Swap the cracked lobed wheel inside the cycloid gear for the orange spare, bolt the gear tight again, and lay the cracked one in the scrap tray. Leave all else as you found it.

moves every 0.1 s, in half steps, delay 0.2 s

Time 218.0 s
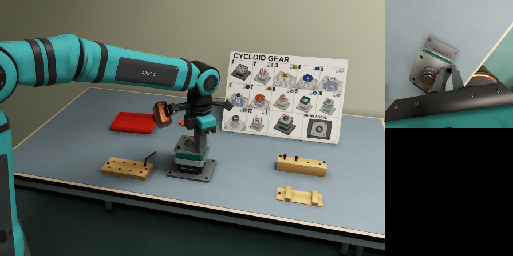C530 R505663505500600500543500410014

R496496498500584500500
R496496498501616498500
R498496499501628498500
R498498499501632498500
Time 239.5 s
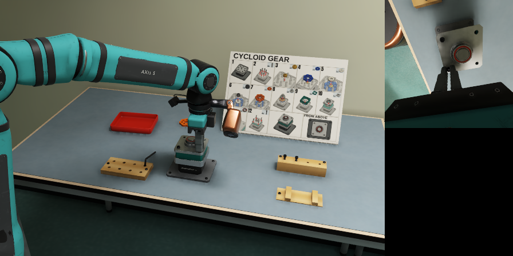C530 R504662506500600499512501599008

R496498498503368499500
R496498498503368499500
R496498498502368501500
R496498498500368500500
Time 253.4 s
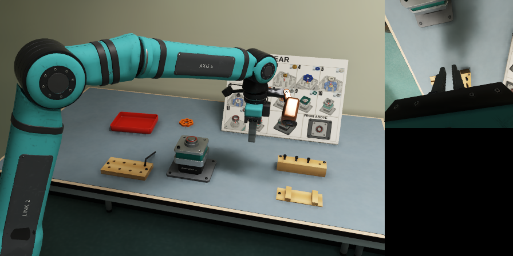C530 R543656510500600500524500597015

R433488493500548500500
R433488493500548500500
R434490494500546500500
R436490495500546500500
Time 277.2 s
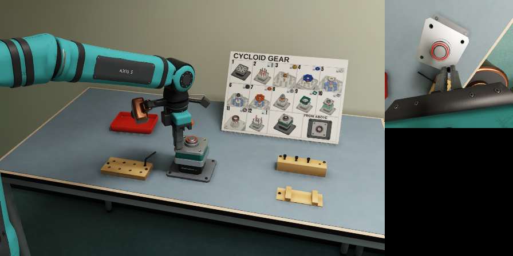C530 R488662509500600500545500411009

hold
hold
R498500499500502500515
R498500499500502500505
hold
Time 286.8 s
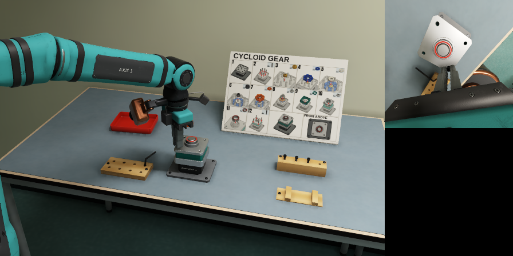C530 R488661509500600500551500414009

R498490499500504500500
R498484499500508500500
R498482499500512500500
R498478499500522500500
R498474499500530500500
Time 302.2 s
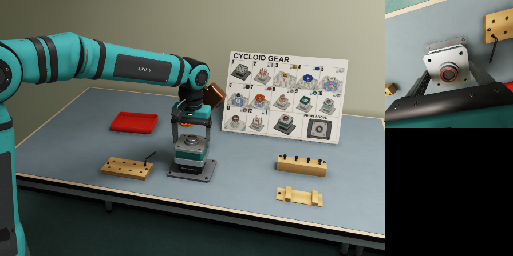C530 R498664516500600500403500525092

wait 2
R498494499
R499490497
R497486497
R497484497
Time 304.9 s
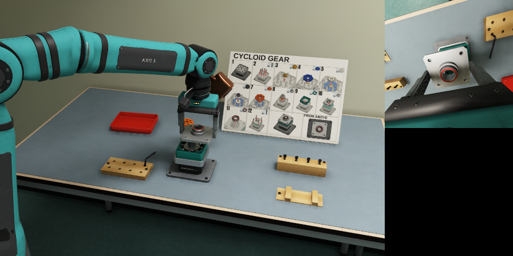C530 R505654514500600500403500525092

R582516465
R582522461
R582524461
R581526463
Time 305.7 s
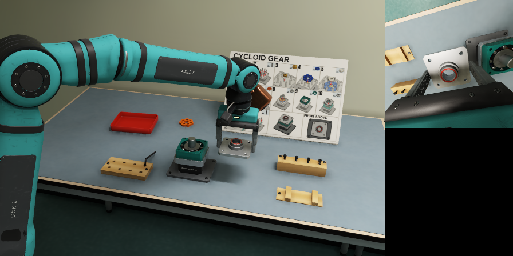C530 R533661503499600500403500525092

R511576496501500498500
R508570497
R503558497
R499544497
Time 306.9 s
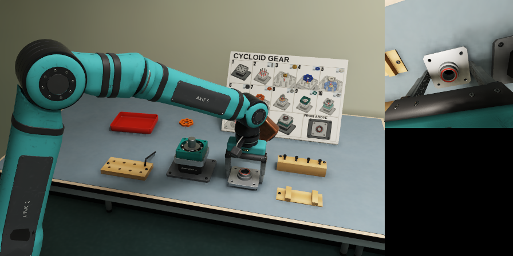C530 R539685501500600500403500525092

R498496499
R498498499
R498500499
R498502499
R500502500
hold
R498500499
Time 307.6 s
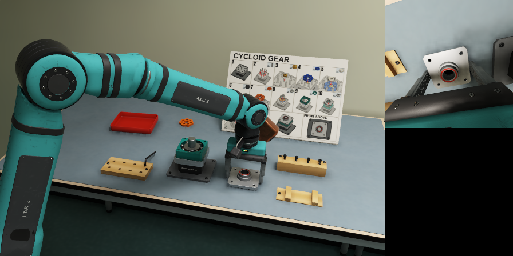C530 R539686501500600500403500525092

hold
hold
hold
R499496497500500500514
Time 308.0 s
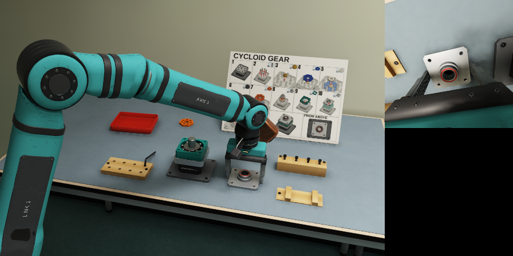C530 R539687501500600500403500525092

R499496497500500500512
hold
R498498499
hold
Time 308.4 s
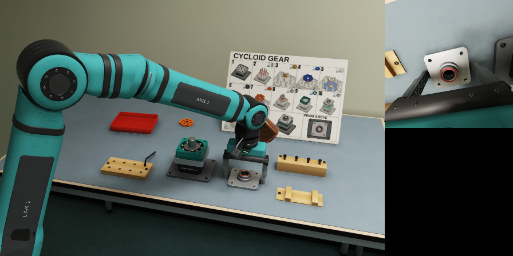C530 R539687501500600500403500525104

hold
R498490499
R499482497
R498470499
R498462499
R497458501
R497456501500500500496
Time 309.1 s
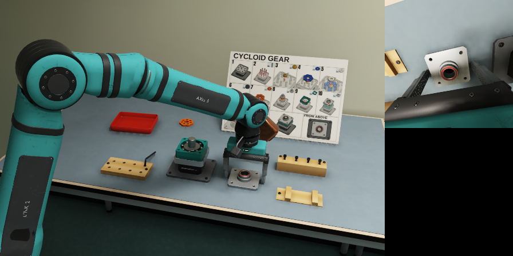C530 R539685501500600500403500525104

R491444505
R485430509500500500490
R481410513
R475402515500500500493
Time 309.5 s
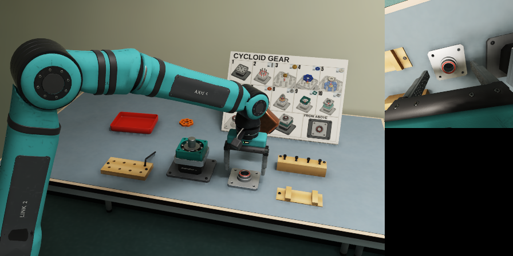C530 R539678501500600500403500525100

R465406519
R448422522500500500490
R428442526
R411460530500500500491
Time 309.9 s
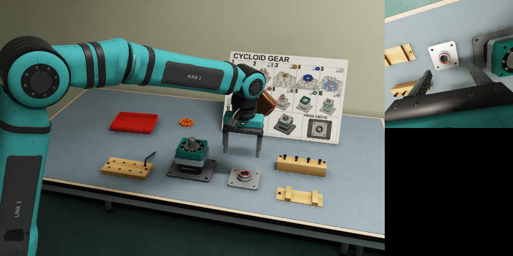C530 R535663504500600500403500525086

R403472534
R399476533502500501491
R401478533
R404480531502500501491
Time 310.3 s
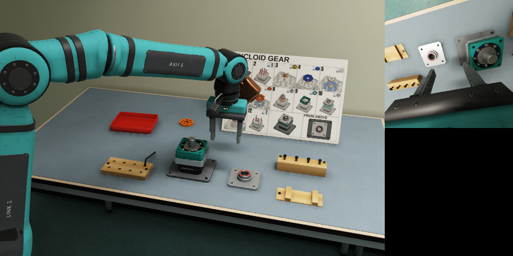C530 R522655509501600500403501525067

R417490523
R433502515500500500496
R449508510
R464508506
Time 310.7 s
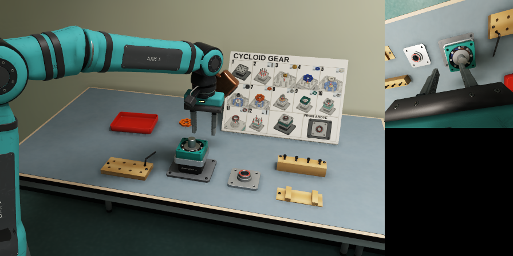C530 R506652514501600500403500525049

R477504503
R488500501
hold
hold
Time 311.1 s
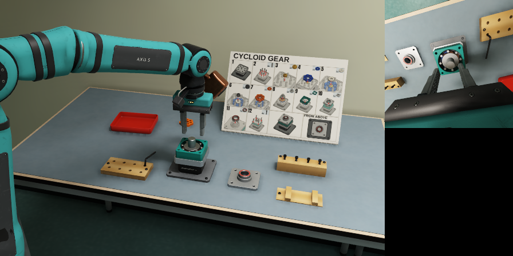C530 R499654516501600500403501525045

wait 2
R496502498500500500503
R497510497500500500494
R495520496
R497526497500500500496
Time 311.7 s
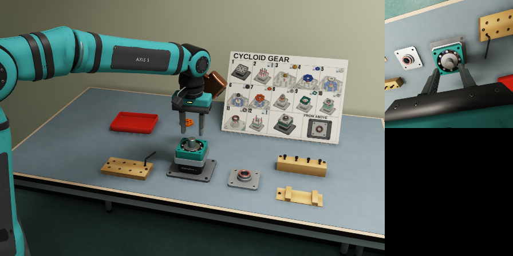C530 R499654516500600500403500525045

R496528498
R496526498
R496522498
R498518499500500500497
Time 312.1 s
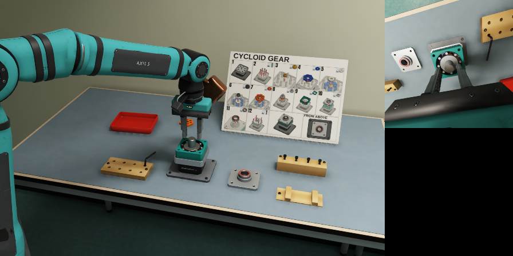C530 R498658516500600500403500525035

R498514499500500500507
R498510499
R496506498
hold
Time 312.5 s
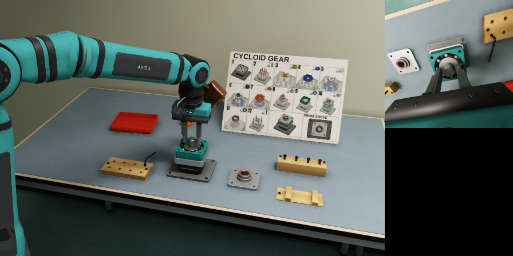C530 R498662516500600500403500525032

hold
hold
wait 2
R498496499500500500496
R499498497
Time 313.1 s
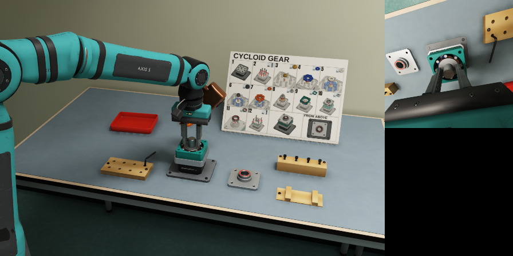C530 R498663516500600500403500525032

hold
R499498497
R498496499500500500481
hold
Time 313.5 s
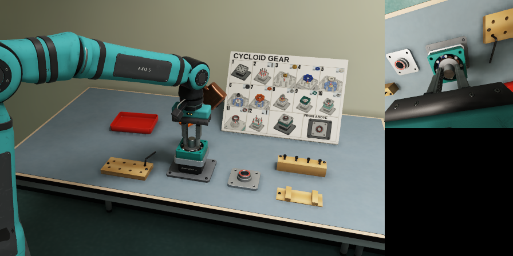C530 R498663516500600500403500525028

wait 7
R499494497
R499490497
R499488497
R498488499
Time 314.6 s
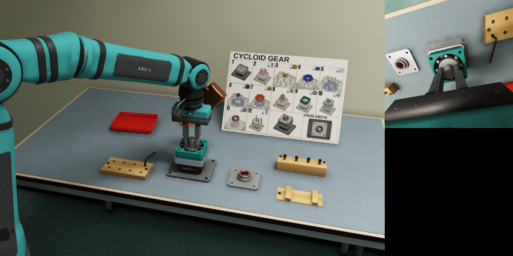C530 R498663516500600500403500525023

R498488499
R498488499
R496488498
R496484498
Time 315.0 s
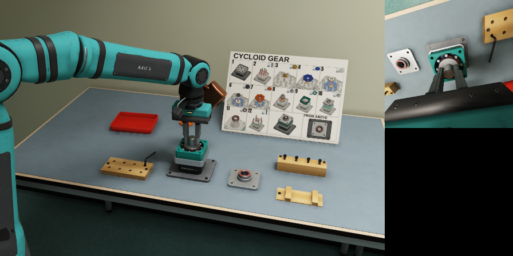C530 R498662516500600500403500525023

R496482498
R496478498
R498476499
R498474499
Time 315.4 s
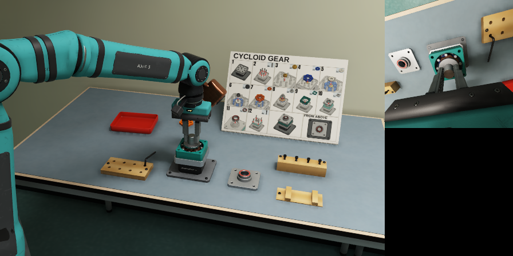C530 R498660516500600500403500525023

R498472499
R499474497
R499474497
R499478497
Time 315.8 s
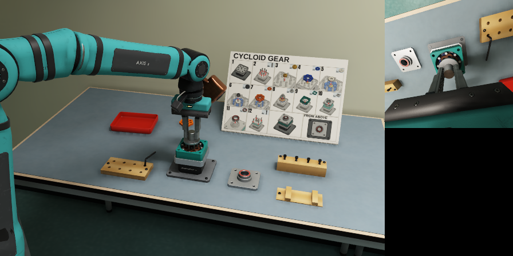C530 R498657516500600500403500525023

R498480499
R498486499
hold
hold
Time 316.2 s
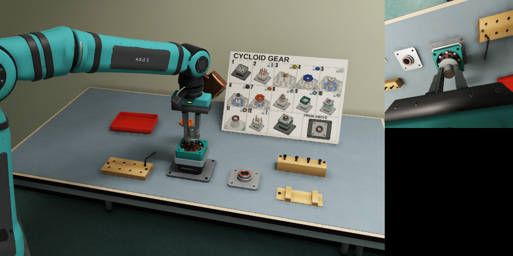C530 R498654515500600500403500525023

hold
R513494501
R528494506
R552492511
R569490517
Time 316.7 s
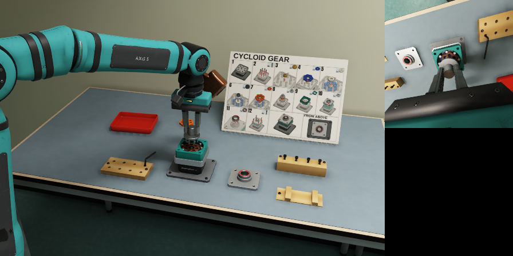C530 R499653516500600500403500525023

R580494526
R585498535
R590506544
R592512549
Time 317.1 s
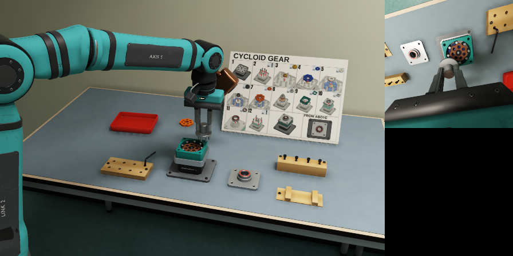C530 R509652518500600500403500525023

R595516553
R593520552
R581534540
R563548525
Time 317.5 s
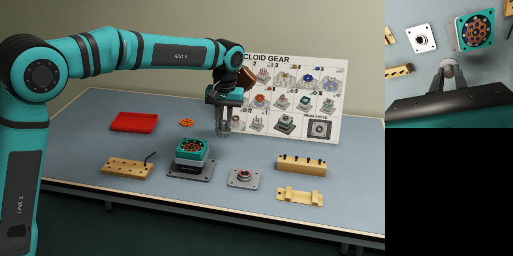C530 R525654527499600499403500525023

R548560511
R538562504
R528560502
R519552502
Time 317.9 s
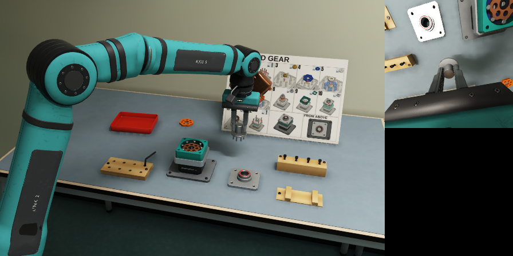C530 R537662532500600499403500525023

R511542501
R504534500
R501526498
R500518500
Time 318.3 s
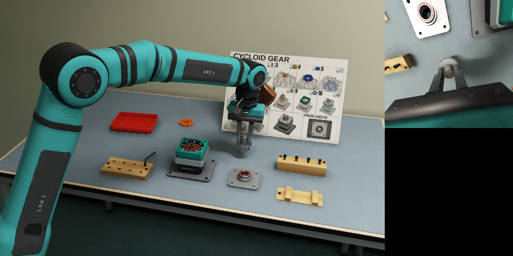C530 R542672533500600500403500525023

R500510500
hold
hold
hold
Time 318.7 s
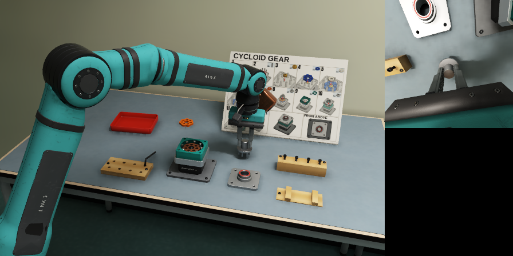C530 R542676533500600500403500525023

R496498498
R496500498
R498502499
R498504499
R498504499
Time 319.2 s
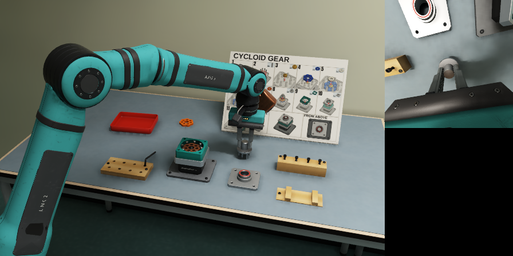C530 R542677533500600500403500525023

R498504499
R498504499
R498504499
R496504498
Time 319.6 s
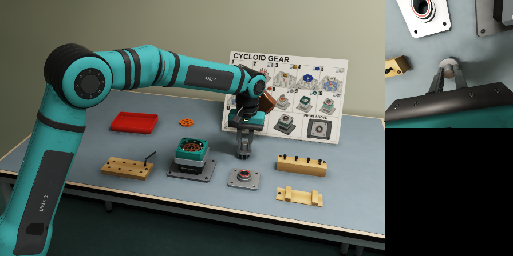C530 R542678533500600500403500525023

R496502498
hold
hold
R498504499500500500515
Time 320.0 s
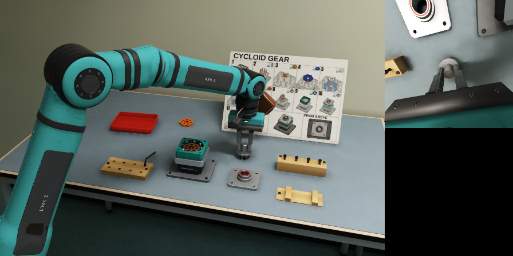C530 R542679533500600500403500525023

R498504499500500500505
hold
hold
hold
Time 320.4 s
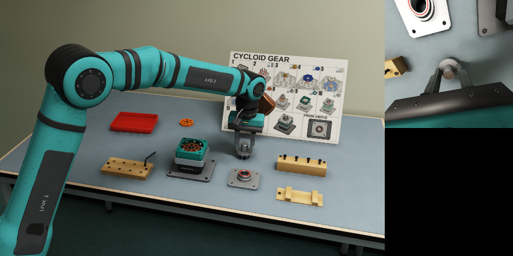C530 R542680533500600500403500525029

hold
R499496497502500501506
hold
hold
hold
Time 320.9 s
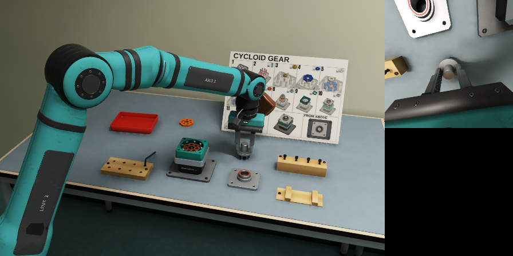C530 R542680533500600500403500525034

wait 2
R498490499
R498484499500500500506
R496474498
R496468498500500500504
R497464501
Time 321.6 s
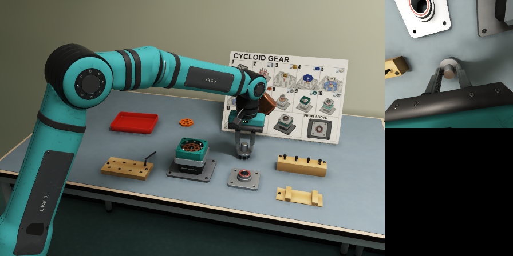C530 R542679533500600500403499525035

R496460498501500498509
R487452494
R476442485500500500517
R461428475
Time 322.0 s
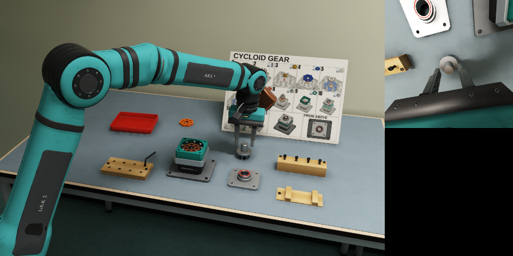C530 R542674533500600500403500525049

R446422464500500500512
R429432458
R414448453500500500510
R403468453
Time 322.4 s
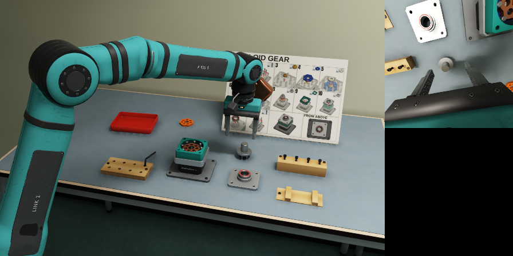C530 R537664530500600500403500525078

R397476455500500500510
R394480453
R397480452500500500505
R405486458
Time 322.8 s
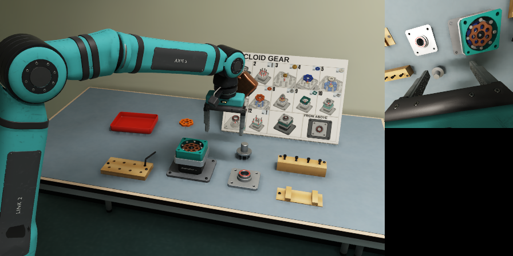C530 R521657522500600500403500525099

R419494469
R437508484
R454516494
R469520501
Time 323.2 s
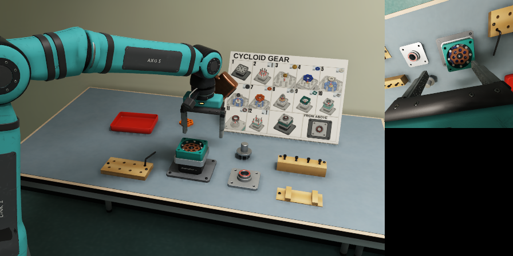C530 R505655515500600501403500525104

R477516503
hold
hold
hold
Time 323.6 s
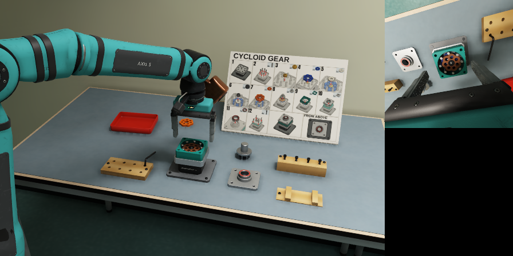C530 R499658515500600500403500525104

hold
R498518499500500500503
R498536499500500500497
R496552498
R496552498
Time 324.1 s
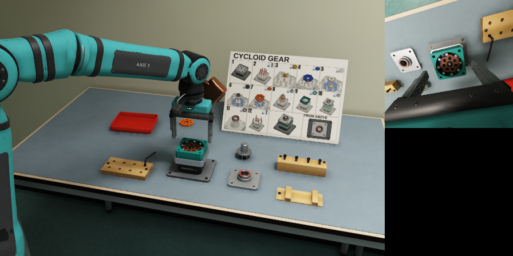C530 R498659515500600500403500525106

R497538497
hold
hold
hold
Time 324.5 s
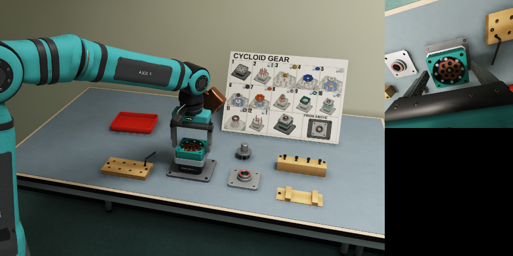C530 R498668515500600500403500525101

hold
R498498499500500500466
hold
hold
hold
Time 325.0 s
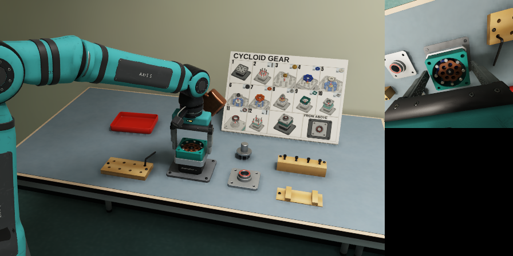C530 R498669515500600500403500525098

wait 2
R498494499
R498488499
R498478499
R498466499
R497454501
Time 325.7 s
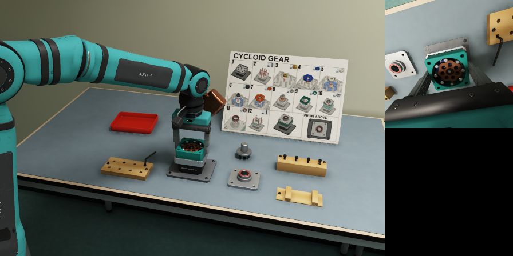C530 R498669515500600500403500525084

R497448501
R497448501
R498458499
R497472497
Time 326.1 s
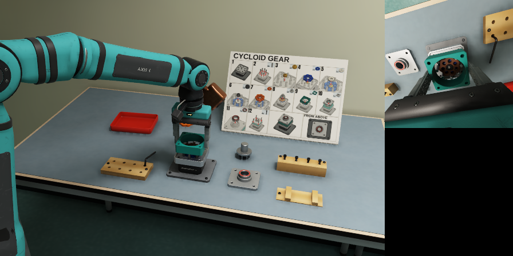C530 R498663515500600500403500525084

hold
hold
R498496499
hold
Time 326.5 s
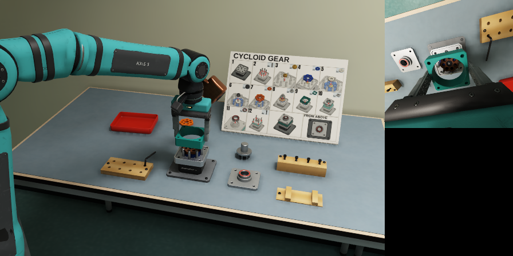C530 R498658515500600500403500525084

hold
R504496515
R509496533
R518496561
R525494584
R528492597
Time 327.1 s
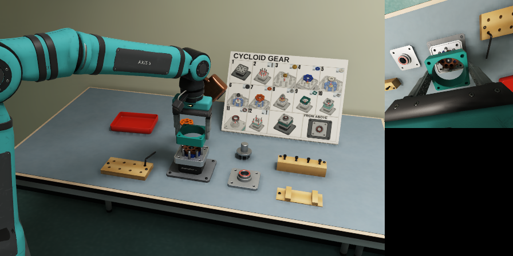C530 R499658519500600500403500525084

R529494599
R527504594
R522518590
R519544579
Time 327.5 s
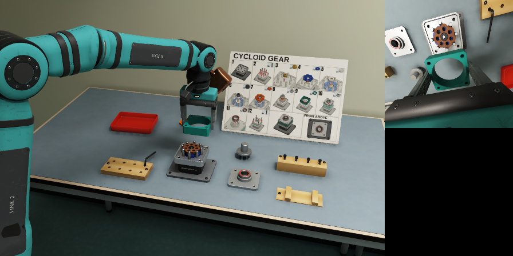C530 R504657535500600500403500525084

R515564567
R508578545
R503580528
R499578511
